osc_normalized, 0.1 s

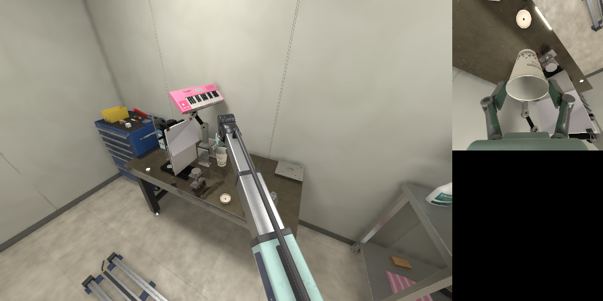R 672 547 297, 24 24 -94, -71 70 0, 75. Base. Camera 35 209 781, 75 36 -55, 44 -90 0

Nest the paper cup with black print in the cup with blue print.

[0.000, 0.000, 0.000, 0.000, 0.000, 0.000, -0.56, 0.000, -0.012, -0.002]
